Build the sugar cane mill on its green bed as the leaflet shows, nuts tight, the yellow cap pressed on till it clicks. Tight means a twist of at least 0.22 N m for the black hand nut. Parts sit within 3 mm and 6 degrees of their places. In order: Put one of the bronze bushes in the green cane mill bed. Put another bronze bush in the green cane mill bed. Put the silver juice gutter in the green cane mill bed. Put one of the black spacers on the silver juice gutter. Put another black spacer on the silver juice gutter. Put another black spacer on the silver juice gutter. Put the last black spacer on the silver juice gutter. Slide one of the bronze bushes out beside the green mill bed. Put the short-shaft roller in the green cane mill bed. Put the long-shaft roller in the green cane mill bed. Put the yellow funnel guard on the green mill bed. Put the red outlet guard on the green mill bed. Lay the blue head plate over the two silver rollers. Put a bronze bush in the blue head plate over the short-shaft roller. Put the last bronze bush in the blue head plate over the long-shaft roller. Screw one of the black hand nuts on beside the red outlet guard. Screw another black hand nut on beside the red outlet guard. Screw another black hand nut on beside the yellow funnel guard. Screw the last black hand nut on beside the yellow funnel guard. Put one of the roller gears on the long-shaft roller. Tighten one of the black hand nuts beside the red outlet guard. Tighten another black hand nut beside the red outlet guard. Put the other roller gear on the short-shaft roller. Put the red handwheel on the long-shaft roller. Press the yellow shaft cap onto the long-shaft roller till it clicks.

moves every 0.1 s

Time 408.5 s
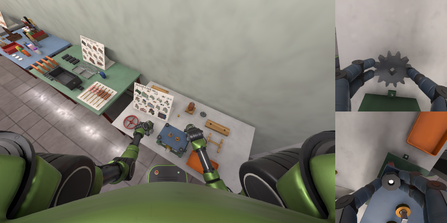C560 R543718321500600500500500400026t500477645i512521647m488520646e565652220 L461758346500600500546500589056t500537645i512464646m488463646e449655259 E500560

Rt500531485i500479491m500478490
Rt500524489i500483493m500483493
Rt500523490i500482493m500482493
Ri500483494
hold
Rt500524489i500481493m500481493
Rt500527487i500479492m500479492
Rt500530485i500476490m500476490
Rt500531484i500475490m500475489
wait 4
R500499498500506499500
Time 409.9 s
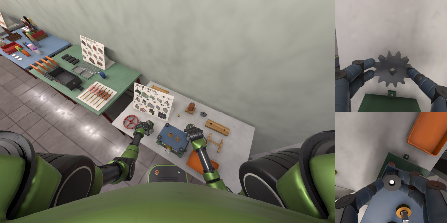C560 R543719321500600500500500400021t500480644i512520646m488518646e565652220 L461758346500600500546500589056t500537645i512464646m488463646e449655258 E500560

R500499498500516499500
R500499499500526500500
R501499499500532500500
R501499499501532500500
R502499498501528499500
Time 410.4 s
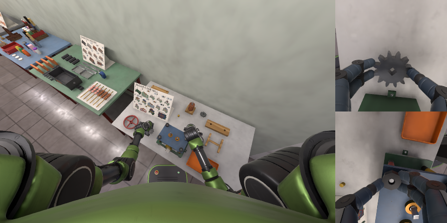C560 R543719321500600500471499404021t500480644i512520646m488516645e567653223 L461759346500600500546500589056t500537645i512464646m488463646e449655258 E500560

R503499498501521499500
Ri500474488m500480491
Ri500473488m500484493
hold
hold
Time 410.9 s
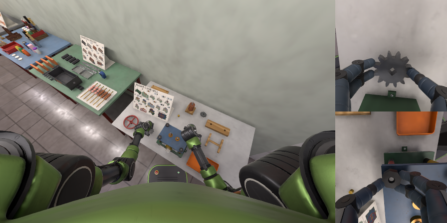C560 R543719321500600500455500411018t500481644i512521646m488512644e567653225 L461759346500600500546500589056t500537645i512464646m488463646e449655258 E500560

R505498496t500523489i500478491m500489495
R505497496t500508497i500492498m500496499
Rt500499500i500501500m500501500
Rt500498500i500502500m500502500
Rt500497500i500503500m500502500
R504496497t500497500i500504500m500503500
